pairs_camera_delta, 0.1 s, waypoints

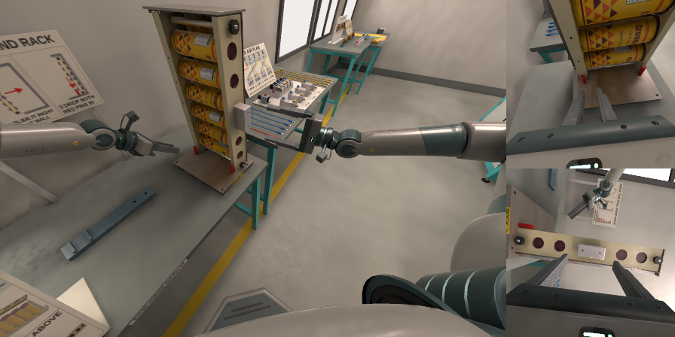R 59 -155 591, -91 -31 28, 0 -68 -73, 110. L -340 -84 717, 39 4 92, 83 41 -37, 28. Base. Camera 624, 0 -68 -73

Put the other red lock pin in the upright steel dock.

R: position x=+1 y=+0 z=+1 rotation rx=+0.0 ry=+0.0 rz=-0.4 | L: position x=+0 y=+1 z=-2 rotation rx=-0.6 ry=+0.4 rz=-0.3 | base forward=+0 left=+0 turn_left=+0.0
